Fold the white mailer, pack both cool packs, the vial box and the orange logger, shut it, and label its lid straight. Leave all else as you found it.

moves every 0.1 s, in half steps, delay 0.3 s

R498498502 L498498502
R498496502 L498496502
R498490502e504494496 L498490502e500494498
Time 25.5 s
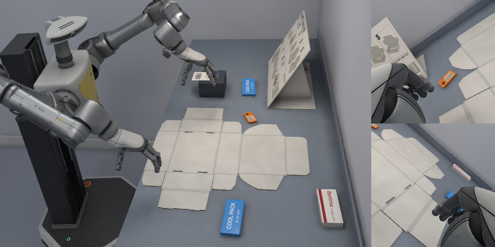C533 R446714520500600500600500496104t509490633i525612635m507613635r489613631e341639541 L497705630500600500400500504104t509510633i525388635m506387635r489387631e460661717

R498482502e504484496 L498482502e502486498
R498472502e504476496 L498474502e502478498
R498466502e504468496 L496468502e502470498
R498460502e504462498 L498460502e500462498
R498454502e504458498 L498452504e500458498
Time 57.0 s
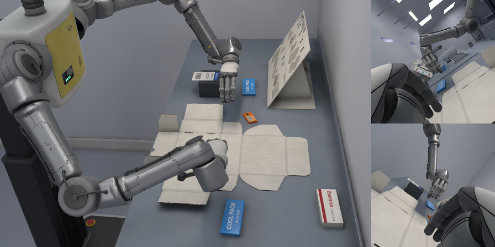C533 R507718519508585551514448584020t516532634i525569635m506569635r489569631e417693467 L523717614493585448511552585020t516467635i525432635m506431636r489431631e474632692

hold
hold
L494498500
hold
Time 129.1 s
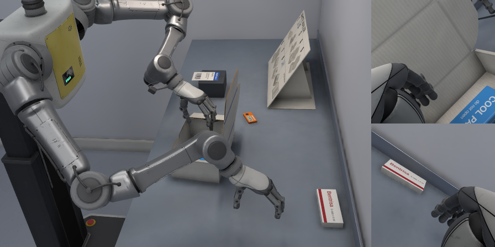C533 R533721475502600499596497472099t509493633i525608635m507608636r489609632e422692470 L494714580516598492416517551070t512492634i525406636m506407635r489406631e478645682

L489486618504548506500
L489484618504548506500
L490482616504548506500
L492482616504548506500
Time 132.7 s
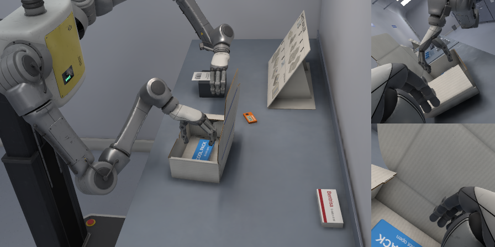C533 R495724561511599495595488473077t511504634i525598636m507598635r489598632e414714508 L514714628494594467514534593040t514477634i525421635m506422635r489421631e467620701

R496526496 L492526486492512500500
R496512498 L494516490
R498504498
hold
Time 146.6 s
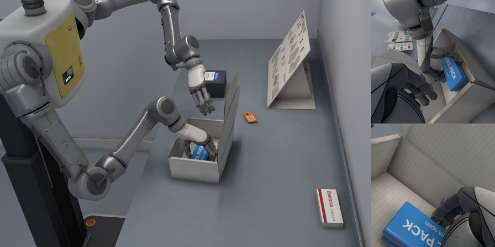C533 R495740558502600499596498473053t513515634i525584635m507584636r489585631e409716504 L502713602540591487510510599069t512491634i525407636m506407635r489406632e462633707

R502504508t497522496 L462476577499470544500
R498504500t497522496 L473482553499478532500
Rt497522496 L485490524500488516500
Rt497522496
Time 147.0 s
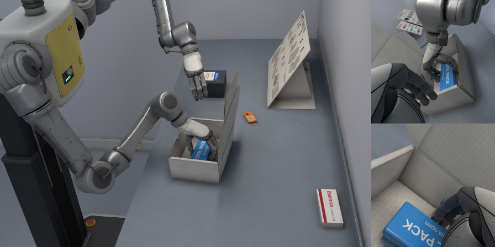C533 R497740564502600498596497473053t513515634i525584635m507584635r489585631e412715510 L493708620512599491484511598069t512492634i525406636m506406635r489406632e452615714

Rt497521496
R498500498t497519497i500490499m500494499
Rt498509499i500496500m500497500r500499500
Rt500501500i500501500m500501500r500501500
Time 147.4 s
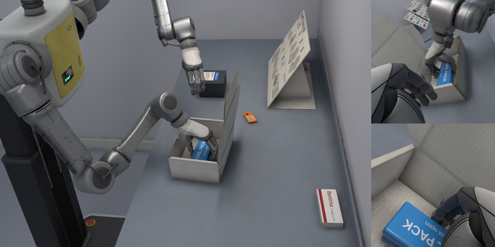C533 R496740564502600499596497473053t513515634i525584635m507584635r489585631e411716510 L491707626502599490476510596069t512492634i525406636m506406635r489406632e450604714

Rt500499500
Ri500501500m500501500r500501500
Rt500499500r500501500
Rt500498500i500502500m500502500r500502500
Rt499494500i500505500m500506500r500506500
Rt499491500i500509500m500509500r500509500
Rt498487500i500510500m500510500r500510500
Rt498485499i500511500m500510500r500510500
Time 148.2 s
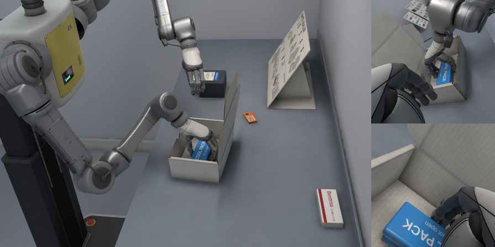C533 R497740564502600499596497473058t512513634i525587635m507587636r489587631e411716510 L491707626502600491476510597069t512492634i525406636m506406635r489406632e450604714

Rt498484498i500511500m500510500r500510500
Ri500510500m500510500r500510500
Rt500498501
Rt500503501
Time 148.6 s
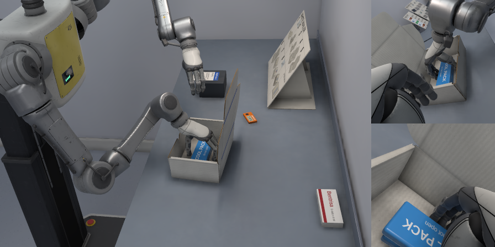C533 R496740564502600499596497473082t510500634i525598636m507598636r489599632e411716510 L491707626502600491476510597069t512492634i525406636m506406635r489406632e450604714

R498490498
R498478498
R496452500500502494500e514494498
R492428502496500484500e518492496
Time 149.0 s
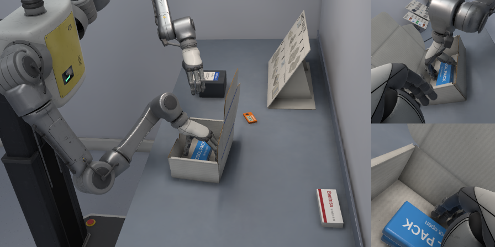C533 R496740564502600499596497473099t509493634i525608636m507608636r489609632e411716510 L491707626502600491476510597069t512492634i525406636m506406635r489406632e450604714

R490412502494500480500e518490498
R488410500494500480500e520490500
R483428466496500486500e507492476
R476456417498500498500e485498442
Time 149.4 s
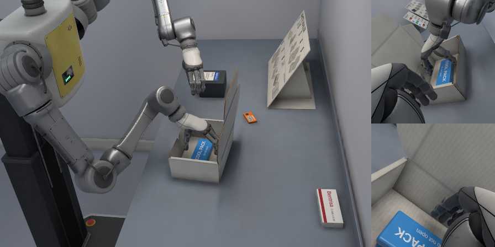C533 R496729564510599497596490473098t509494633i525608636m507608636r489609632e414714509 L491707626502600491476510597069t512492634i525406636m506406635r489406632e450604714

R472476385500500506500e468498421 L498498496
R471482375502502508500e460494417
R473486375502502506500e456490415
R475490377502502508500e452486415
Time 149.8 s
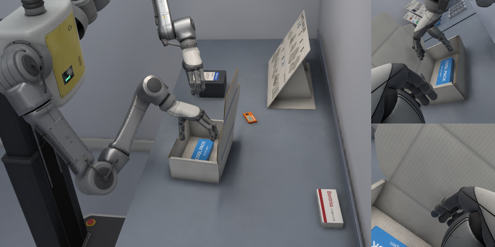C533 R493716556517598495595482473098t509494633i525608636m507608636r489609632e413714504 L491707626502600491476510597069t512492634i525406636m506406635r489406632e450604714

R485496378502500508500e454482419
R499500378500500506500e458476421
R521504380500502506500e476470429
R546508389500502506500
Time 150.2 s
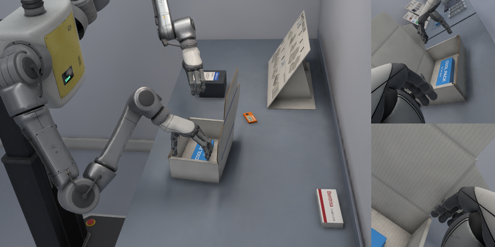C533 R487713527511599497595488472098t509494633i525608636m507608636r489609632e401711481 L491707625502600491476510597069t512492634i525406636m506406635r489406632e450604714

R568508399500502504500
R580510406500502502500
R586510412502500502500
R590510414
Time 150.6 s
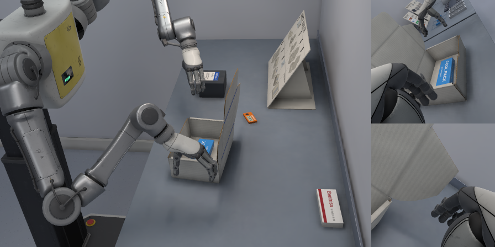C533 R492715506507600498596493472098t509494633i525608636m507608636r489609632e398706471 L491707625502600491476510597069t512492634i525406636m506406635r489406632e450604714

R592510418500502500500
R594510420
R596512422500500500500
R594512424e570452504
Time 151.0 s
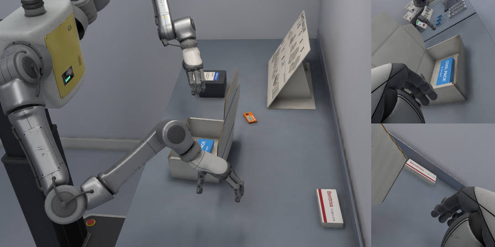C533 R512718484503600499596496472098t509494633i525608636m507608636r489609632e408697465 L491707625502600491476509597069t512492634i525406636m506406635r489406632e450604714

R567506445e552464505
R529500477e524486505
hold
hold
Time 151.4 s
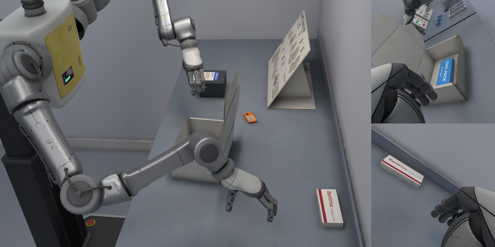C533 R530720470501600500596499472098t509494633i525608636m507608636r489609632e419689465 L491707625502600491476509597069t512492634i525406636m506406635r489406632e450604714

hold
hold
R500502500
R500502502
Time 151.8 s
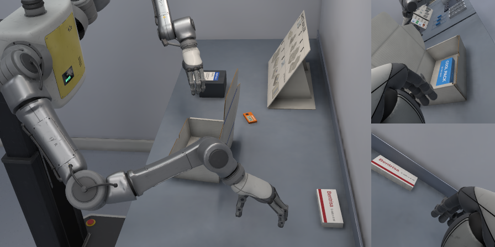C533 R534720467503600499596497472098t509494633i525608636m507608636r489609632e421688465 L490706625502600491476510597069t512492634i525406636m506406635r489406632e450604714

R500500502
hold
hold
hold
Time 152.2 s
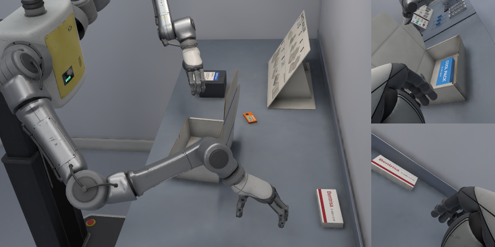C533 R534721467503600499596497472098t509494633i525608636m507608636r489609632e422688465 L491707625502600491476509597069t512492634i525406636m506406635r489406632e450604714

B504500503
B513499511
B525498521
B535497530
B542497536
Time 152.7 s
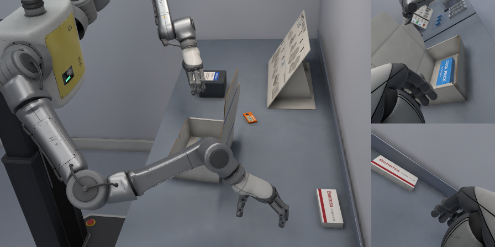C533 R535721467503600499596497472098t509494633i525608636m507608636r489609632e422688465 L491706626502600491475510596069t512492634i525406636m506406635r489406632e450604714

B544498537
B541498535
B533498528
B522498520
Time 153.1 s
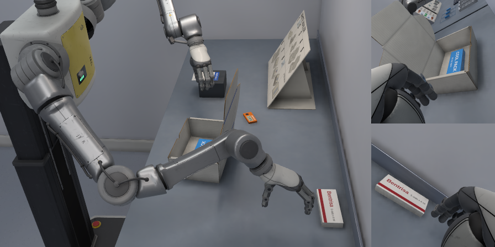C533 R557721479503600500598497480098t509494633i525608636m507608636r489609632e445688468 L501707633503600491468509594069t512492634i525406636m506406635r489406632e453604717

R490494498 B510500509
hold
hold
hold
